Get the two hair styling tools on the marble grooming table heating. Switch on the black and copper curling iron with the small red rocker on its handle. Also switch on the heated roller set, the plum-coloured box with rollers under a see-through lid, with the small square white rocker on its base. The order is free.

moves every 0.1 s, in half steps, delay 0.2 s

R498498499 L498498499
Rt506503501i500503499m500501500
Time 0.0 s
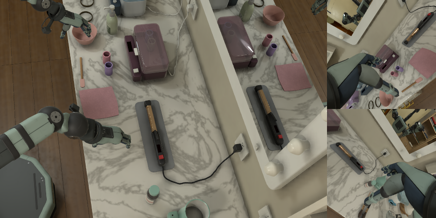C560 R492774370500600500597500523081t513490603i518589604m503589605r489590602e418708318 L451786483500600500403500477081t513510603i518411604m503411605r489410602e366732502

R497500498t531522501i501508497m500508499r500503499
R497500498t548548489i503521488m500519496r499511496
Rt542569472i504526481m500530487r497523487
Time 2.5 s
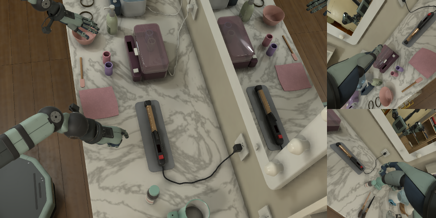C560 R492774370500600500597500523000t528566579i524592602m505533554r492531550e417708318 L451786483500600500403500477026t554417564i522383586m503375589r486381585e366732502

Lt486515514i502521514m501589477r505581495
Lt481515511i502514509m501564453r506574461
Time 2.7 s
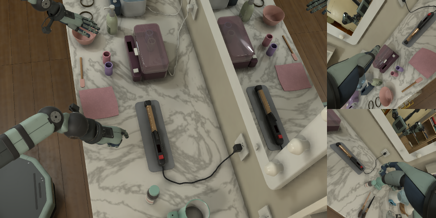C560 R492774370500600500597500523000t528566579i524592602m505533554r492531550e417708318 L451786483500600500403500477022t550415565i523383586m503378593r486383586e366732502

Lt486510505i500510505r503538449
Lt491504501i499506503m500503482
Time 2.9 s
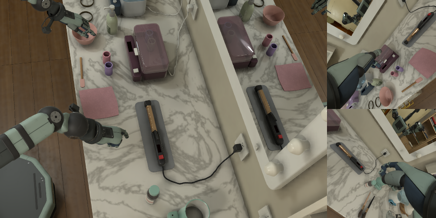C560 R492774370500600500597500523000t528566579i524592602m505533554r492531550e417708318 L451786483500600500403500477000t542423575i524396596m504443599r489431601e366732502

Lt497502499m500500494
Lt500502501m500499495r500499496
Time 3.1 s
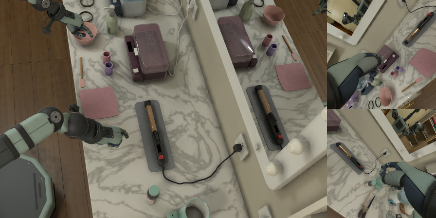C560 R492774370500600500597500523000t528566579i524592602m505533554r492531550e417708318 L451786483500600500403500477000t530431580i525403600m504467562r491469562e366732502

R506512502501500498500 L507508500501500498500t501502501i500501500
R519532508 L524524504t500502500
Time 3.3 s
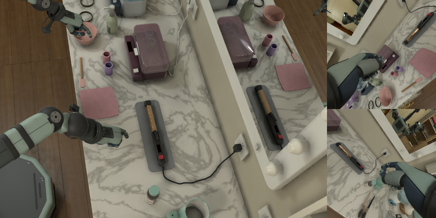C560 R492774370500600500597500523000t528566579i524592602m505533554r492531550e417708318 L451786483500600500403500477000t527432579i524407602m504467557r492469551e366732502

R533556516501500496500 L545542509501500496500
R546574522502500494500 L558556514502500494500
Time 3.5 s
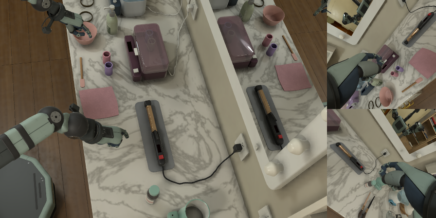C560 R493774370500600500597500523000t528566579i524592602m505533554r492531550e418708319 L452786483501600500403501477000t528433580i524407602m504466554r492468549e367732503

R550588526502500494500 L566564517502500494500
R550594526502500494500 L568568518502500494500
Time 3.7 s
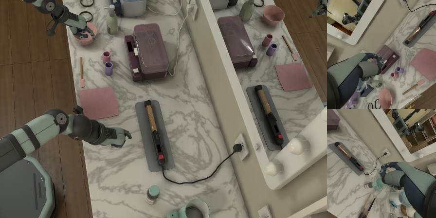C560 R496780372502600500597498523000t528566579i524592602m505533554r492531550e422710321 L456790484502600501403502477000t528434579i524408602m504466554r492468549e370733502

R549594524503500492500 L568570518501500491500
R550594523503500492500 L567570515501500491500
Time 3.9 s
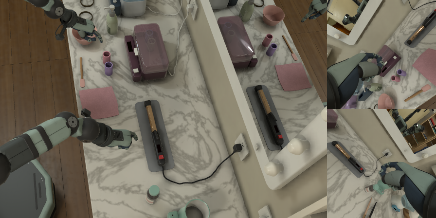C560 R502789375503600501597497523000t528566579i524592602m505533554r492531550e428714324 L464797486503600501403504477000t527434579i524408602m504466554r492468549e375735502

R551596521503500492500 L566572514501500491500
R551600521501500491500 L564578513503500492500
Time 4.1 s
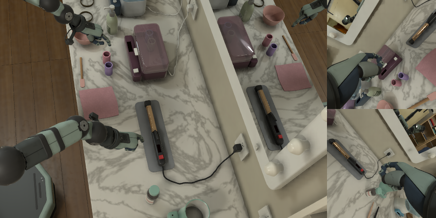C560 R507799378506600501597494523000t528566579i524592602m505533554r492531550e435720328 L471805488506600502403506477000t527435579i524408602m504466554r492468549e381738501

R549602520501500491500 L560582512503500492500
R546602518503500492500 L558582511501500491500e556560486
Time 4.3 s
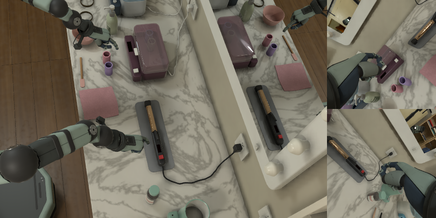C560 R513809380508600502597492523000t528566579i524592602m505533554r492531550e440727332 L478813490508600502403508477000t527435579i524408602m504466554r492468549e388741500

R541596514503500492500 L552580510501500491500
R535592512502500494500 L546578508502500494500
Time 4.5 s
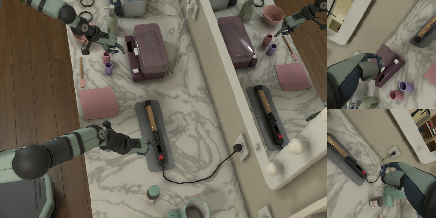C560 R519820383511599502597489523000t528566579i524592602m505533554r492531550e446735337 L485822491510599503403511477000t527435579i524408602m504466554r492468549e394746498

R528580512502500494500 L538568505502502494500
R523568506502500494500 L528558502502500494500
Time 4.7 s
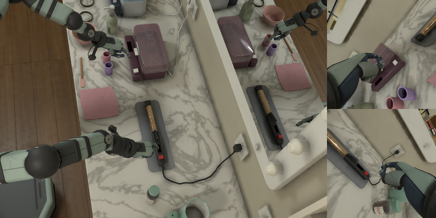C560 R523831385513599503597487523000t528566579i524592602m505533554r492531550e450744340 L491830493513599503404513477000t527435579i524408602m504466554r492468549e399752497

R516550501 L518544503501500496500
R509534501501500496500 L512530501501500496500
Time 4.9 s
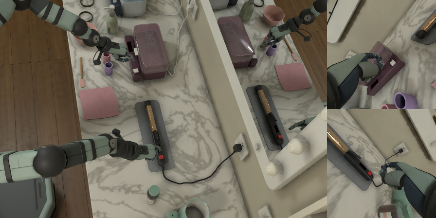C560 R527840386515599503596485523000t528566579i524592602m505533554r492531550e452752344 L496838494514599504404515477000t527435579i524408602m504466554r492468549e404757494

R503520500 L506518499
hold
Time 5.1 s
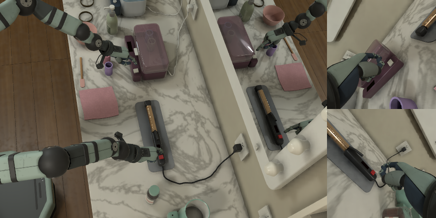C560 R529846387516599504596484523000t528566579i524592602m505533554r492531550e453758346 L498843494516599504404516477000t527435579i524408602m504466554r492468549e407761493

R498500499
hold
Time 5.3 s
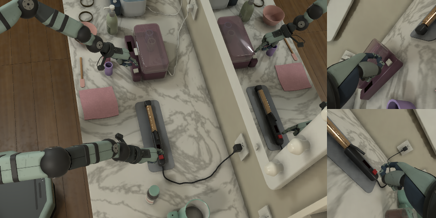C560 R530849387517598504596482522000t528566579i524592602m505533554r492531550e453760346 L499846494517598505404518477000t527435579i524408602m504466554r492468549e408763492

hold
hold
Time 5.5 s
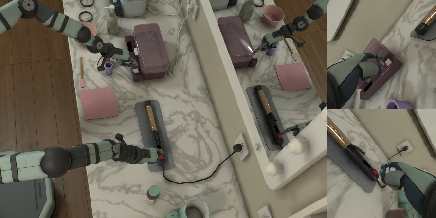C560 R530849387517598504596482522000t528566579i524592602m505533554r492531550e453761346 L499846494517598505404518477000t527435579i524408602m504466554r492468549e408763492

hold
R495496497 L497496498
hold
R498496496 L497496498
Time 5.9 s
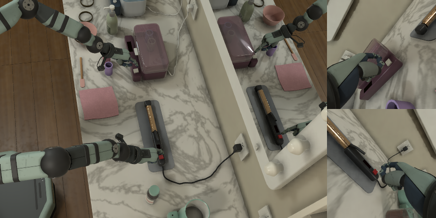C560 R530849387517598504596482522000t528566579i524592602m505533554r492531550e453761347 L499846494517598504404518477000t527435579i524408602m504466554r492468549e408763492

hold
hold
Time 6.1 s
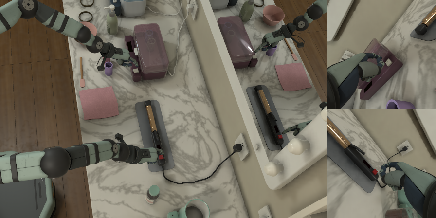C560 R530848387517598504596482522000t528566579i524592602m505533554r492531550e453760346 L499846494517598505404518477000t527435579i524408602m504466554r492468549e408763492

R500516497
R502532497
R500536497
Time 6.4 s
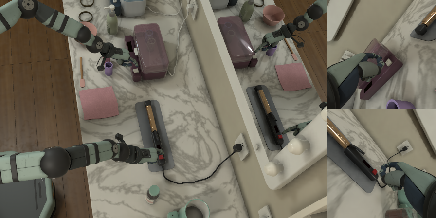C560 R530848387517598504596482522000t528566579i524592602m505533554r492531550e453760346 L499846494517598504404518477000t527435579i524408602m504466554r492468549e407763492

R498528499
R497520500
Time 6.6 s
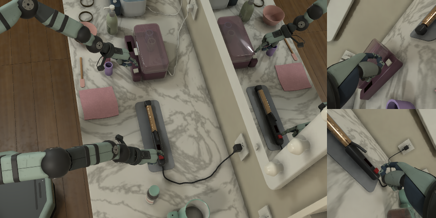C560 R530852387517598504596482522000t528566579i524592602m505533554r492531550e453763347 L499846494517598504404518477000t527435579i524408602m504466554r492468549e407763492

R498516499
R497514498
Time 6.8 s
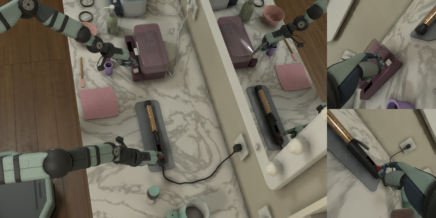C560 R530855387517598504596483522000t528566579i524592602m505533554r492531550e453766348 L499846494517598504404518477000t527435579i524408602m504466554r492468549e408763492

R497512498
hold
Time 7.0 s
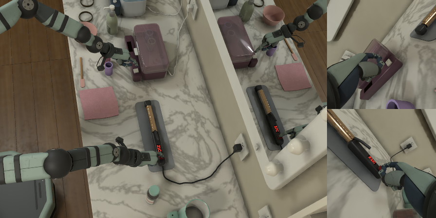C560 R531856387518598504596482522000t528566579i524594601m505533554r492531550e453768348 L499845494517598504404518477000t527435579i524408602m504466554r492468549e408763492

R497506498i501497502
R495496497i501496502
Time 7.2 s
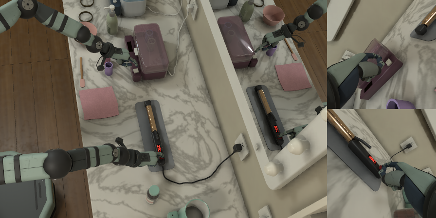C560 R530857387518598504596481522000t528566579i524595600m505533554r492531550e453768348 L499845494517598505404518477000t527435579i524408602m504466554r492468549e408763492

R495482497i501495502
R493464495
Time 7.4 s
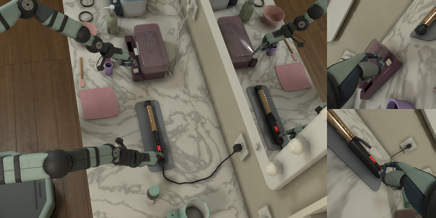C560 R530857387519598504596481522000t528566579i524596600m505533554r492531550e453768348 L499845494517598504404518477000t527435579i524408602m504466554r492468549e408763492

R493454495i500496501e499468487
R493466495i499500500e500482490
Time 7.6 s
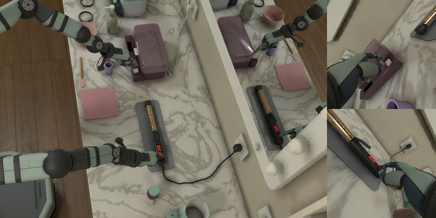C560 R530856387518598504596482522000t528566579i525593602m505533554r492531550e453767348 L499846494517598504404518477000t527435579i524408602m504466554r492468549e408763492

R495486497i499501500e499498494
Re500506500
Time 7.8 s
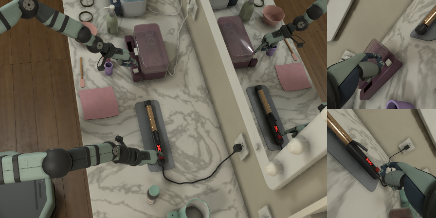C560 R530851386517598504596482522000t528566579i525591602m505533554r492531550e453762346 L499846494517598504404518477000t527435579i524408602m504466554r492468549e408763492

Ri500501500
R498498499 L497500498
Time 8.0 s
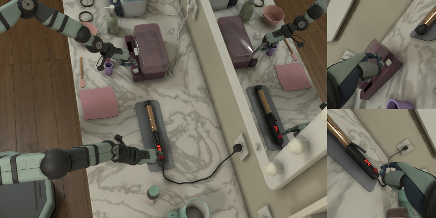C560 R529850386517598504596482522000t528566579i524591602m505533554r492531550e453761345 L499845494517598505404518477000t527435579i524408602m504466554r492468549e407763492

L498512496
L496526495
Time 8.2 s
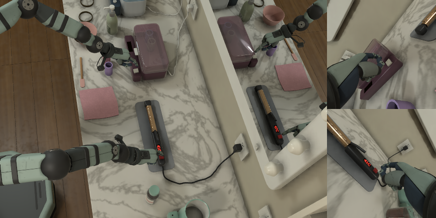C560 R530850386517598504596482522000t528566579i524592602m505533554r492531550e453761345 L499846494517598504404518477000t527435579i524408602m504466554r492468549e408763492

L496530495
L497524498
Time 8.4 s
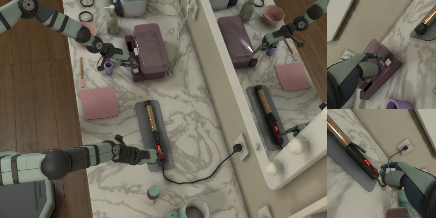C560 R529850386517598504596482522000t528566579i524592602m505533554r492531550e453761345 L499847494517598504404518477000t527435579i524408602m504466554r492468549e408764492

L498518499
L498516499
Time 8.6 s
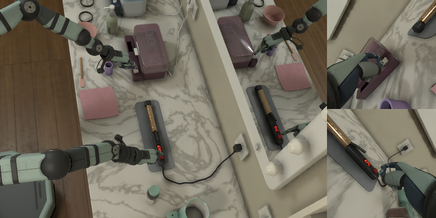C560 R529850386517598504596482522000t528566579i524592602m505533554r492531550e453761345 L499850493517598504404517477000t527435579i524408602m504466554r492468549e409766492

L498512499
L497510498
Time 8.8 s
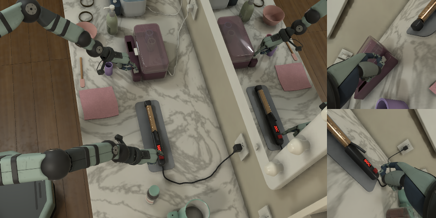C560 R529850386517598504596482522000t528566579i524592602m505533554r492531550e453761345 L499852493517598504404518477000t527435579i524408602m504466554r492468549e409767491

hold
L497504498i500503501
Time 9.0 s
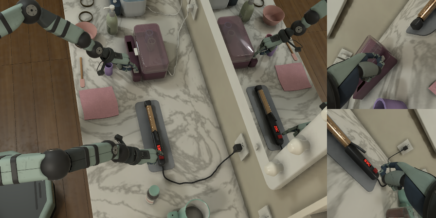C560 R529849386517598504596482522000t528566579i524592602m505533554r492531550e453761345 L499853494518598505404518477000t527435579i524406601m504466554r492468549e409768491

L497492498
L497476498i500503502
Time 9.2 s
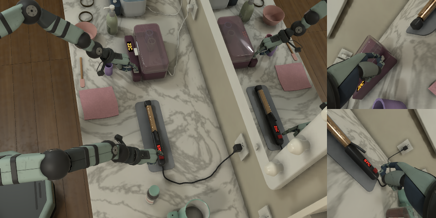C560 R529849386517598504596482522000t528566579i524592602m505533554r492531550e453761345 L499854493518598505404519477000t527435579i524405601m504466554r492468549e409769491

L494462498i500503502
L492454497i500501501
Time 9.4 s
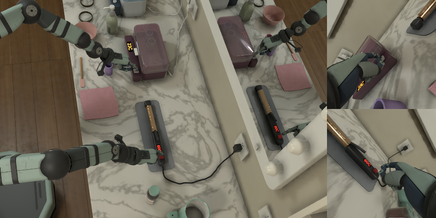C560 R529850386517598504596482522000t528566579i524592602m505533554r492531550e453761345 L499853493518598505404519477000t527435579i524406601m504466554r492468549e409768491

L492468497
Li500499499
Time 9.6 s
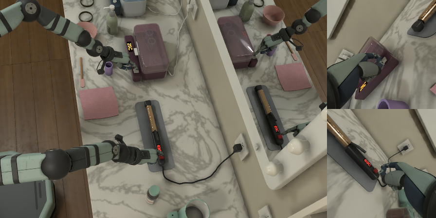C560 R530850386517598504596482522000t528566579i524592602m505533554r492531550e453761345 L499850493517598504404518477000t527435579i524408602m504466554r492468549e408765492

L498498499
hold
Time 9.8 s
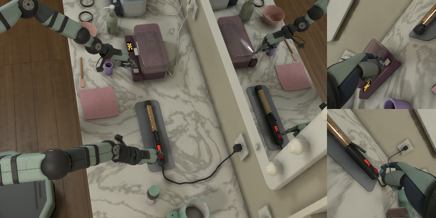C560 R529850386517598504596482522000t528566579i524592602m505533554r492531550e453761345 L498846493517598505404518477000t527435579i524408603m504466554r492468549e407763492

R496494499 L497492498e502506501
R485466497 L485466494e488486511
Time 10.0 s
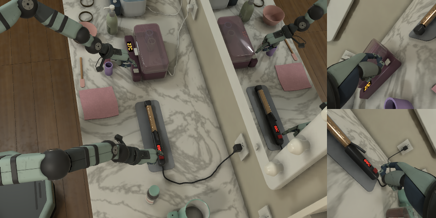C560 R529850386517598504596482522000t528566579i524592602m505533554r492531550e453761345 L498846493517598505404518477000t527435579i524408602m504466554r492468549e407763492

R473434493 L470438491e468464521
R455418488 L454420489e458448525
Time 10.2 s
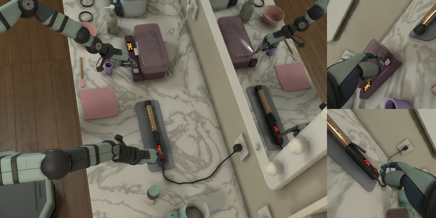C560 R529850386517598504596482522000t528566579i524592602m505533554r492531550e453761345 L498846493517598505404518477000t527435579i524408602m504466554r492468549e407763493

R443420484 L443418487e450448526
R438430484 L438426484e446456525
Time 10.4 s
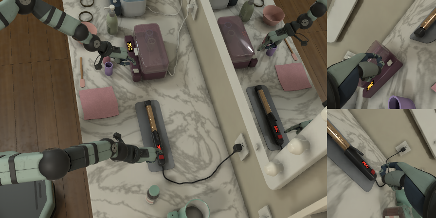C560 R527843386517598504596482522000t528566579i524592602m505533554r492531550e453754343 L496840493517598504404518477000t527435579i524408602m504466554r492468549e404759495

R440444485 L437440482
R449460486 L446458487
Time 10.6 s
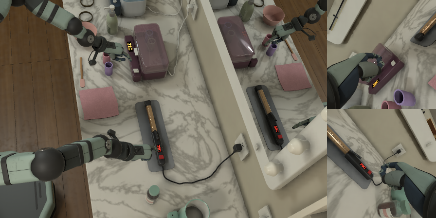C560 R521835385518598504596482522000t528566579i524592602m505533554r492531550e450746339 L490831491518598505404518477000t527435579i524408602m504466554r492468549e398753498

R462472491 L460472491
R479486495 L479486495
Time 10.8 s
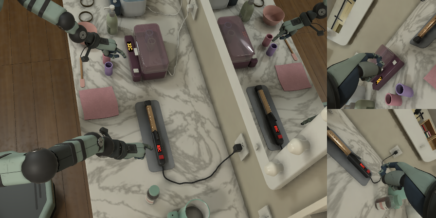C560 R515829383518598504596482522000t528566579i524592602m505533554r492531550e448739336 L483825490518598505404518477000t527435579i524408602m504466554r492468549e391749501

L492494497
hold
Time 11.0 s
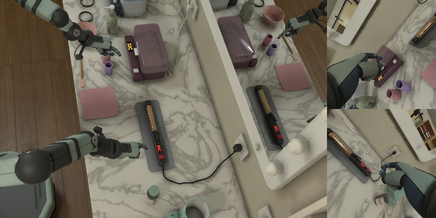C560 R511826382518598504596482522000t528566579i524592602m505533554r492531550e446735334 L479822489518598505404518477000t527435579i524408602m504466554r492468549e387747503

hold
R497498498
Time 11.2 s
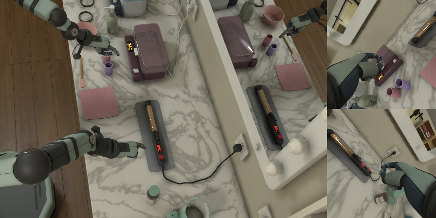C560 R510825382517598504596482522000t528566579i524592602m505533554r492531550e445734333 L478821489517598505404518477000t527435579i524408602m504466554r492468549e387747503

hold
hold
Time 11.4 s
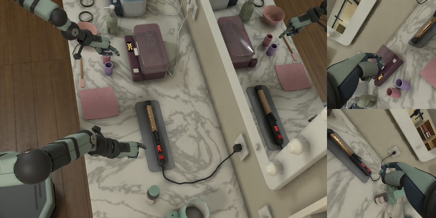C560 R510825382517598504596482522000t528566579i524592602m505533554r492531550e445734333 L478821489517598505404518477000t527435579i524408602m504466554r492468549e386747503

hold
hold
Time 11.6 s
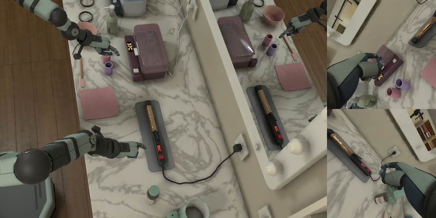C560 R510825382517598504596482522000t528566579i524592602m505533554r492531550e445734333 L478821489517598504404518477000t527435579i524408602m504466554r492468549e386747503

hold
hold
